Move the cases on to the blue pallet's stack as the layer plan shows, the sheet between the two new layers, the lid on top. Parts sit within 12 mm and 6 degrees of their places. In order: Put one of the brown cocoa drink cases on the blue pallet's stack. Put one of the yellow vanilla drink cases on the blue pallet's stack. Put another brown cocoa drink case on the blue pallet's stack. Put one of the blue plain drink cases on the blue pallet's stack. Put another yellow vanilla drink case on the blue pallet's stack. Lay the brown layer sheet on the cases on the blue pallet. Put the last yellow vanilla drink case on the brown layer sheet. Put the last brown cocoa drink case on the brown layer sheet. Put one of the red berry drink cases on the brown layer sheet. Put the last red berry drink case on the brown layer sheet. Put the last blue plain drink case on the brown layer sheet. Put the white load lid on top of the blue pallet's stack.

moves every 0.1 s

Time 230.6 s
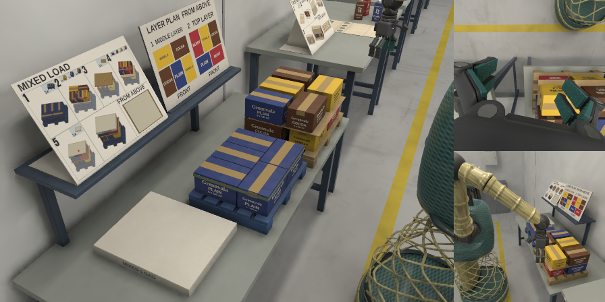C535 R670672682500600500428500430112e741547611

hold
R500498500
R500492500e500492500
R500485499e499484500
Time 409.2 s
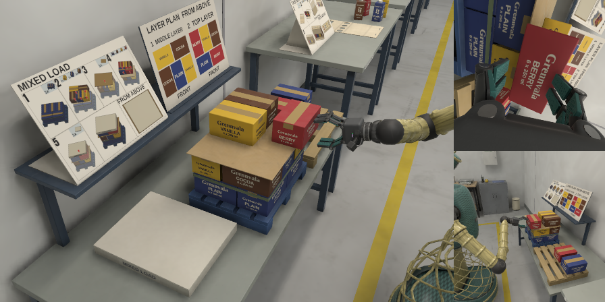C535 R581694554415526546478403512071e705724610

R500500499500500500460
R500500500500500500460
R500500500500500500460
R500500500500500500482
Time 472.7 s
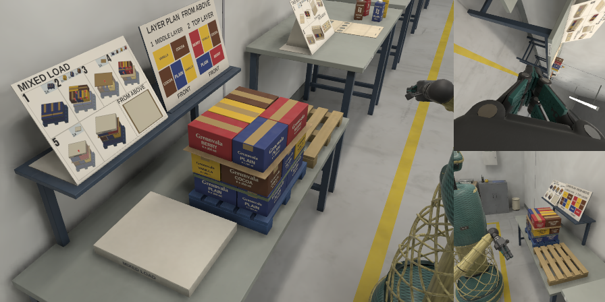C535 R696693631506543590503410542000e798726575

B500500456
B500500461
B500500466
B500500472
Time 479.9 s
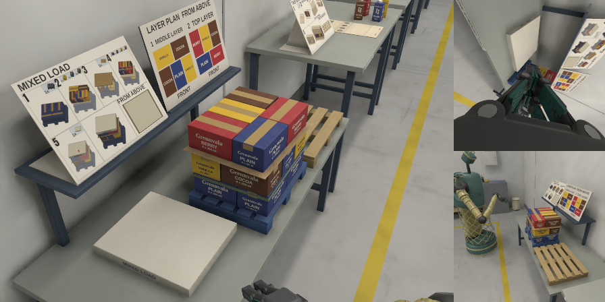C535 R510693385456543579479410537000e627725393

B500500553
R501500500 B500500546
B500500536
B500500526
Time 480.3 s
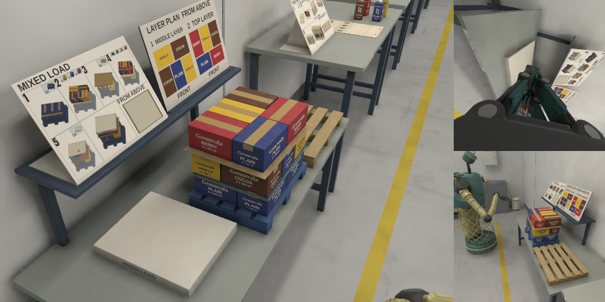C535 R496693371445543572474410534000e610725395

R501500501 B500500515
R501500501500501500500
hold
hold
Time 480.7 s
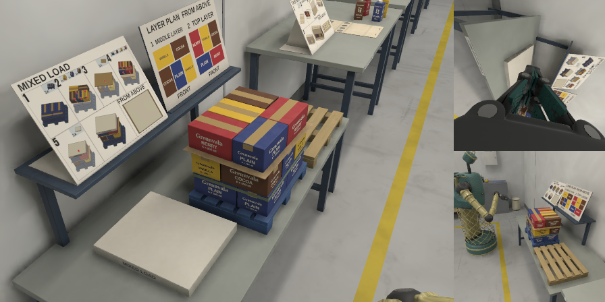C535 R493693368444543571474409533000e607725395

R501501507501502500534 B500500500
R502501516501504501500
R503503530502508502500
R505505541503511502500e513498508
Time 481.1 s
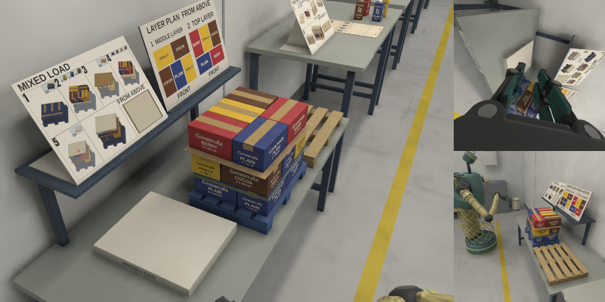C535 R494694375448541575477409533035e609724398

R505505549504513502500e513497509
R505504552505514503500e511495510
R505504554505515503500e510493511
R505504555505514502500e509493510
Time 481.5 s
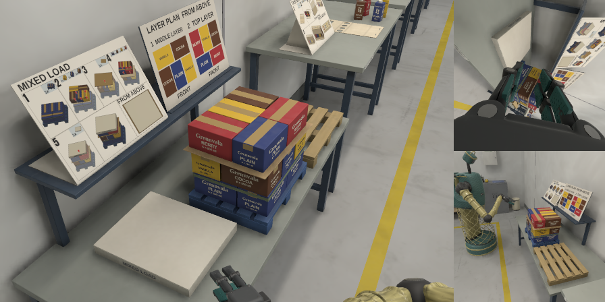C535 R496696398463534587487406531034e614723402

R505503555505514501500e507493509
R505504554505515501500e503493508
R504504553506515502500e500492508
R503504553506514501500e499491508
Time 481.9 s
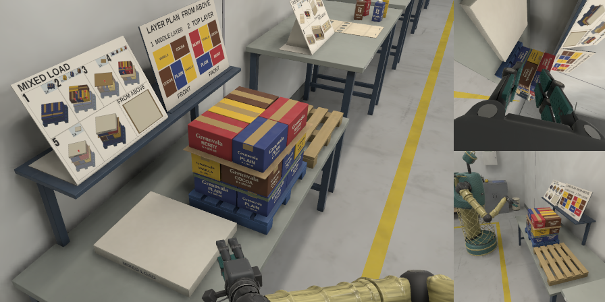C535 R498697421483526595495404526034e616719405

R503504553505514500500e496491507
R503504552505514501500e493491506
R503503551505514500500e492490506
R504502551505514500500e490489507
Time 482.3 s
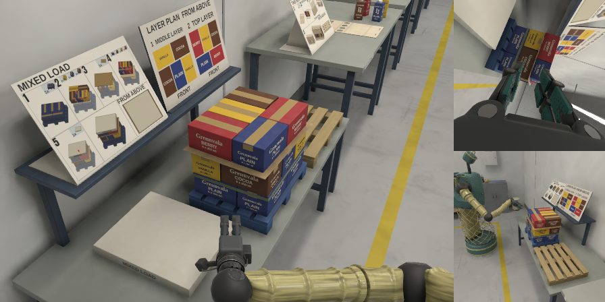C535 R500699444503519598500402519034e614715408

R505503552505514500500e488488506
R505506553505514499500e486488505
R503504552505514499500e482486504
R502504551505514499500e479486503
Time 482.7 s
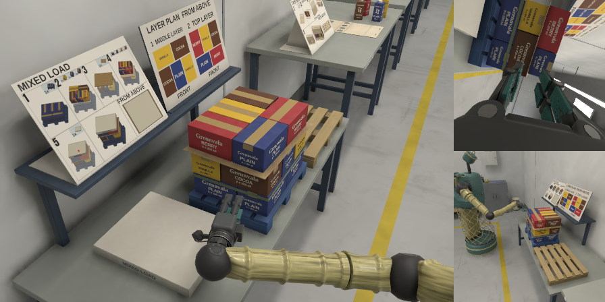C535 R502701467524511596503401511034e607710411

R502505551505514498500e475484502
R503506551505514498500e472482501
R502505549504513498500e470480499
R502503544504511498500
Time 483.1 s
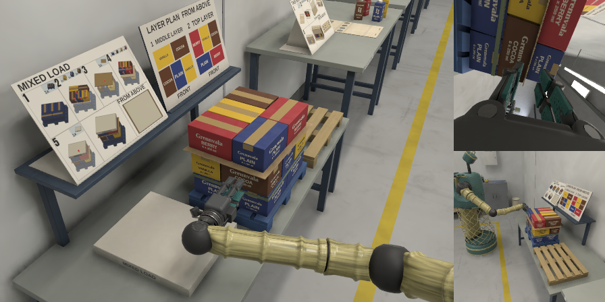C535 R504703489545503589501400503034e595702411

R502502534503508499500
R502502522501505500500
R500500510500502500500
hold
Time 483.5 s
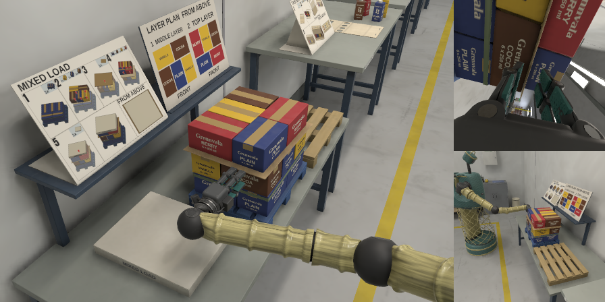C535 R505704500553500585500400500034e587696411

hold
hold
R504500506
R508500511
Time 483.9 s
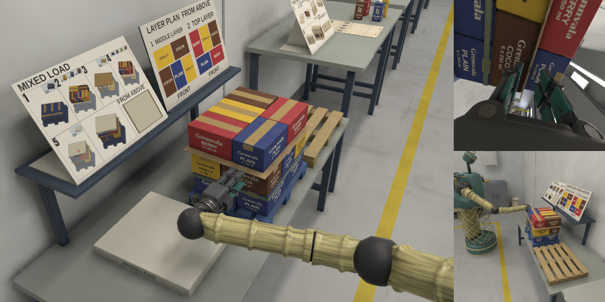C535 R505704501553500585500400500034e588696411

R512499515
R512499517
R511499516
R508499512e503500503
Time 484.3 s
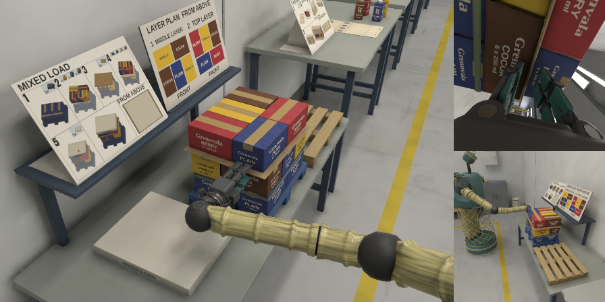C535 R510704508553500585500400500034e591695414

R505500506e501502501
R502500502500500500500
hold
R500499500500500500466
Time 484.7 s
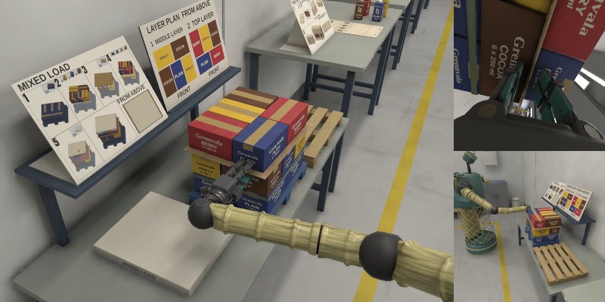C535 R511704509553500585500400500034e591695414

hold
hold
hold
hold
hold
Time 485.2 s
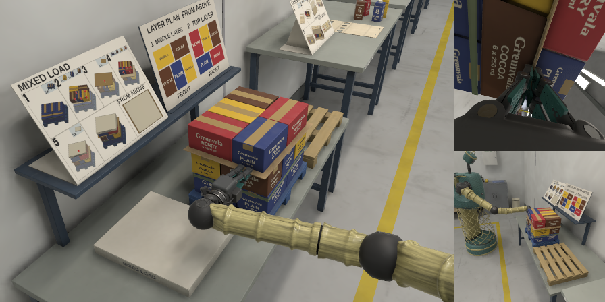C535 R511704509553500585500400500002e591695414

R500498499
R501498498
R503498498
R505499497500499500500
R507499496500498500500
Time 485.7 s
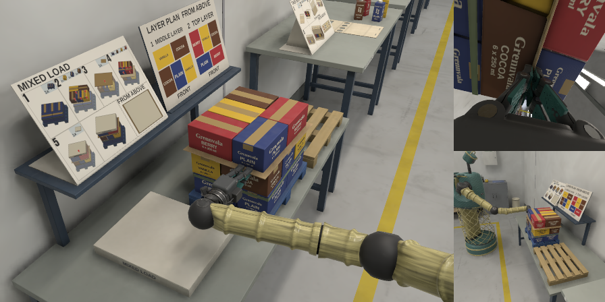C535 R511704509552500585500400500002e592696414

R509499494
R510499493500498500500
R509499493501498500500
R508500494
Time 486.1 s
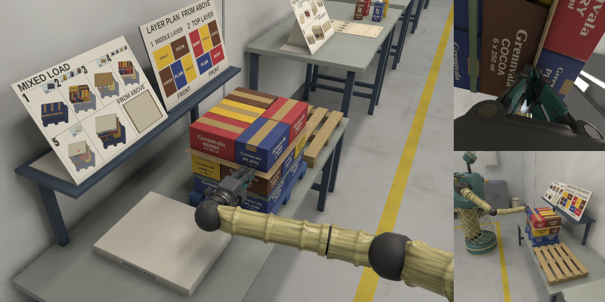C535 R514704508549500587500400500002e598698416

R507500494500500500500
R507499494500500500500
hold
hold
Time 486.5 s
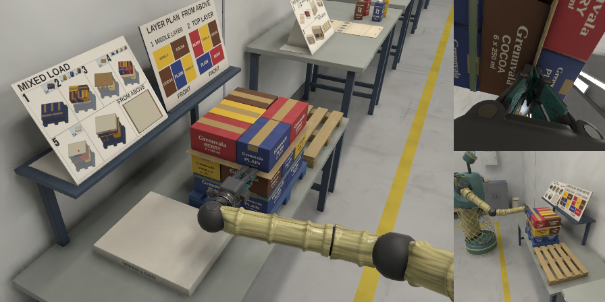C535 R515704508548500588500400500002e601699416

hold
R504499495500501500500
R505499495
R506500494
R507500494500500500500
hold
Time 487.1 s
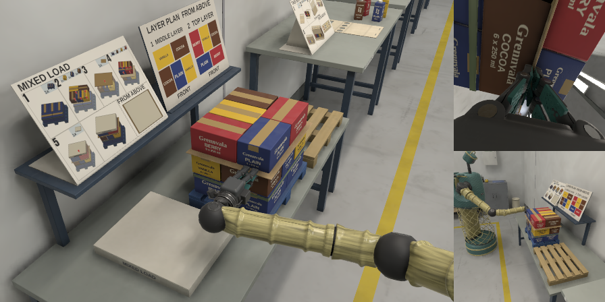C535 R516704508547500588500400500002e603699417

R504500495500501500519
hold
hold
hold
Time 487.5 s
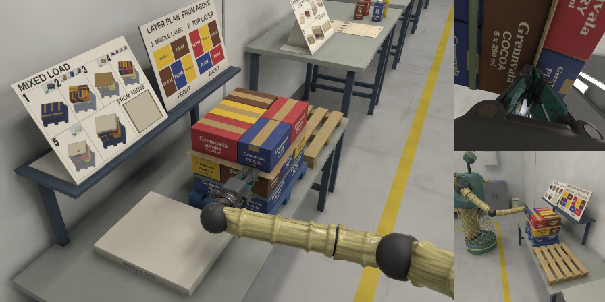C535 R517704507547500588500400500012e603699417

hold
hold
R499501500
R498499496
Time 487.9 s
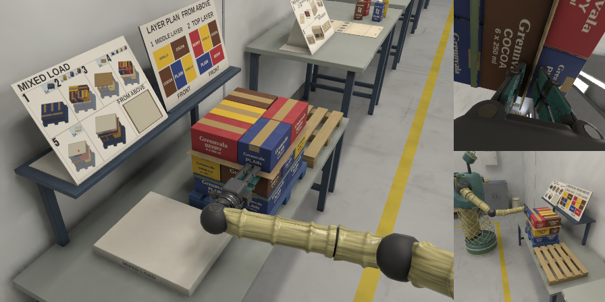C535 R517704506548500588500400500025e603700416

R496499490
R492500483
R489501478e493507493
R490500481e493506493
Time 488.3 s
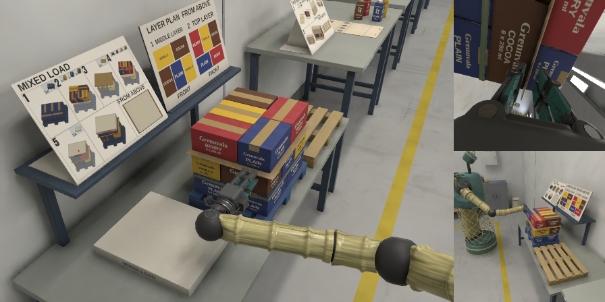C535 R513705499547500588500400500025e602701415

R493500487
R497499494
hold
hold
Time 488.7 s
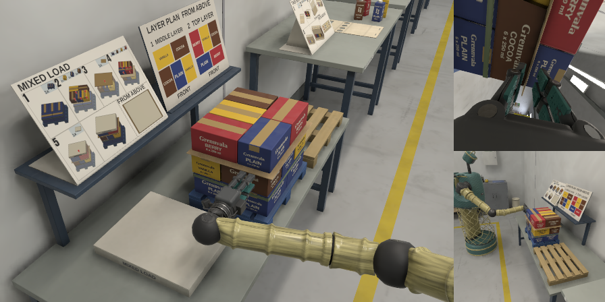C535 R512704497548500588500400500025e601702414

R496503500498496501475
R492507500496492502500
R490511500493488503500
R488512501491485503500
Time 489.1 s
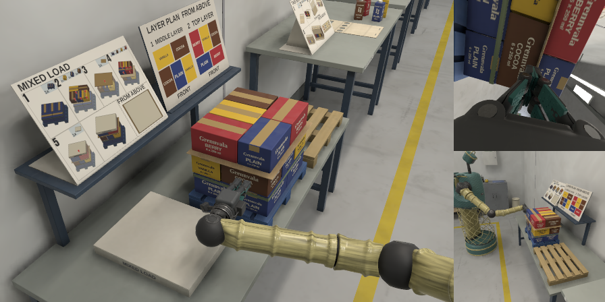C535 R508708497535509593503400508000e604704414

R486513500491484503500
R486514499491484503500e519510500
R485516499490484502500e518510499
R484516500490483501500e517507501
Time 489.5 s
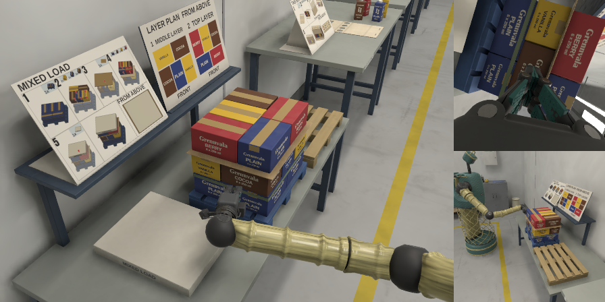C535 R502714497513523597503403523000e611707414

R484515500490483501500
R484515500490483500500
R485514501490484500500
R485515501490484499500
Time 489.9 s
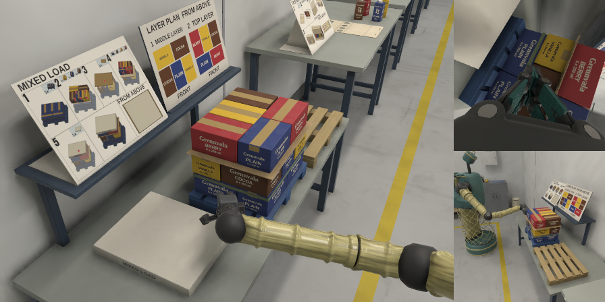C535 R495721497490537593496407537000e617708416

R484514500490483499500
R485513501490483498500e511497505
R485513500490483497500e508496505
R484514500491483497500
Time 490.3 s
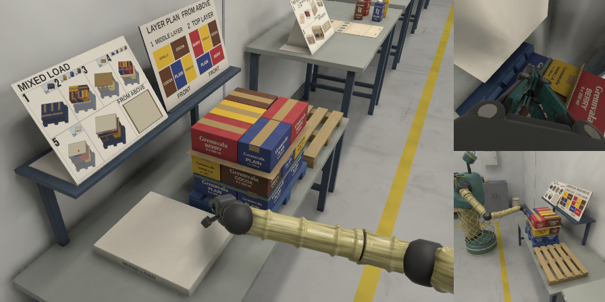C535 R489727497471550582483413547000e621707418

R484514500491483497500
R486514500491484496500
R486514500491484495500
R486515498491483495500e497488507
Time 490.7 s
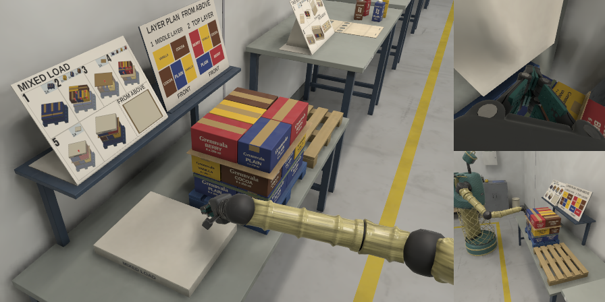C535 R482733497457562566466421551000e622701421

R486514499491483494500e494487506
R486514499492484494500
R485514500493484493500
R486514500493484493500
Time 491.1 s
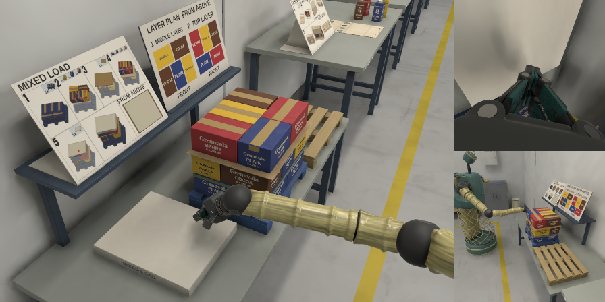C535 R476739497450572548447431549000e617696424

R486513500493483493500
R487512499493484492500
R489510500495487493500
R491507500496489495500
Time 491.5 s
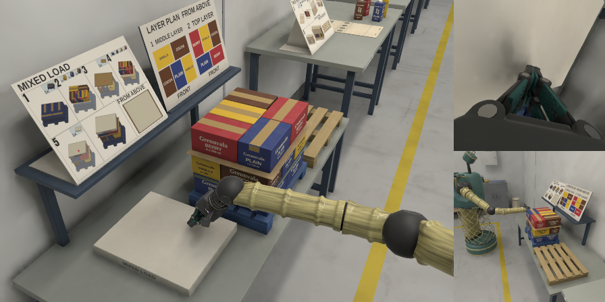C535 R471745497449581530431441541000e608688425

R496504501498494497500
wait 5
R500500500
hold
R500500500
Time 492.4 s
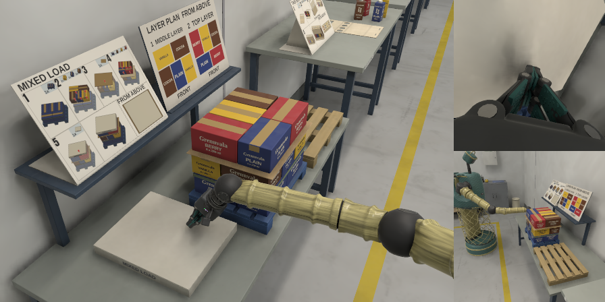C535 R470745497450582528428442540000e605687425

hold
hold
R498507500
R496514500
R496517499e491508492
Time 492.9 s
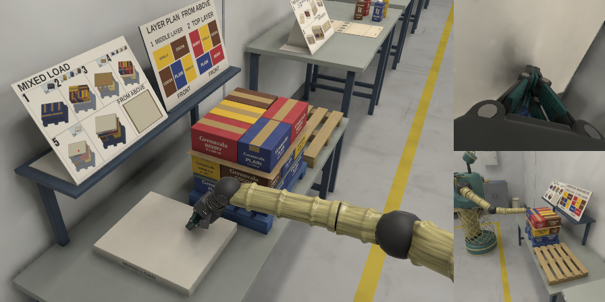C535 R469749497450582528428443540000e603688424

R498515499
R503510496
R511505495
R522505490
